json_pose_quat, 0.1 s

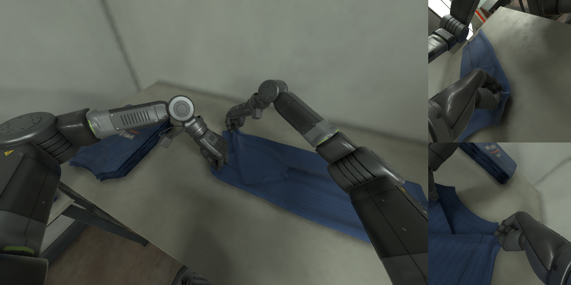R 623 -34 38, 0 0 -100, 35 94 0, 0, tips 16 55 118, 22 58 126, 4 57 125, -12 50 121, -28 52 109. L 436 39 42, 0 0 -100, 35 94 0, 0, tips 14 -51 119, 21 -59 126, 2 -55 124, -13 -51 122, -27 -53 110. Base. Head 5 38. Camera 164 8 460, 67 7 -74, 9 -100 -1
{"right": {"position": [0.623, -0.034, 0.038], "rotation": [0.000, -0.179, -0.984, 0.002], "gripper": 0.000, "thumb": [0.016, 0.055, 0.118], "index": [0.022, 0.058, 0.126], "middle": [0.004, 0.057, 0.125], "ring": [-0.012, 0.050, 0.121], "little": [-0.028, 0.052, 0.109]}, "left": {"position": [0.436, 0.039, 0.042], "rotation": [0.001, 0.179, 0.984, 0.000], "gripper": 0.000, "thumb": [0.014, -0.051, 0.119], "index": [0.021, -0.059, 0.126], "middle": [0.002, -0.055, 0.124], "ring": [-0.013, -0.051, 0.122], "little": [-0.027, -0.053, 0.110]}, "base": [0.000, 0.000, 0.000], "head": [0.089, 0.663]}

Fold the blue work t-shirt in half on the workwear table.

{"right": {"position": [0.625, -0.029, 0.060], "rotation": [0.001, -0.180, -0.984, 0.002], "thumb": [0.021, 0.080, 0.101], "index": [0.020, 0.032, 0.113], "middle": [0.005, 0.043, 0.118], "little": [-0.028, 0.053, 0.109]}, "left": {"position": [0.436, 0.042, 0.063], "rotation": [0.000, 0.179, 0.984, 0.000], "thumb": [0.021, -0.080, 0.100], "index": [0.020, -0.032, 0.113], "middle": [0.005, -0.044, 0.119], "ring": [-0.013, -0.050, 0.122]}, "base": [0.000, 0.000, 0.001]}
